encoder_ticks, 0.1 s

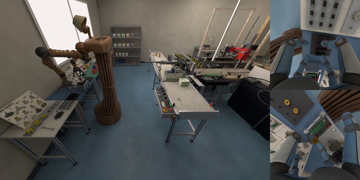R joints 41 77 -112 127 73 -81 -2, 438 -88 208, -12 -1 -99, -2 100 0, 22, tips 0 -22 178, 120 0 175, 0 20 179, -116 0 177. L joints 61 113 -147 137 59 -36 -48, 387 388 196, 0 0 -100, 61 79 0, 66, tips 0 42 179, 43 0 179, 0 -43 179, -43 0 179. Torso joints 527. Base. Camera -602 1650 1101, -1 -82 -58, -100 1 0
2510,2925,777,3493,2879,1121,2031,22,0,-22,178,120,0,175,0,20,179,-116,0,177,2742,3332,380,3608,2721,1637,1504,66,0,42,179,43,0,179,0,-43,179,-43,0,179,527,0,0,2048

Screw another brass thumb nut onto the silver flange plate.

2458,2931,803,3471,2904,1120,2031,7,0,-11,173,117,0,176,0,5,171,-116,0,177,2743,3333,380,3609,2720,1638,1504,65,0,42,179,43,0,179,0,-43,179,-43,0,179,526,0,0,2048
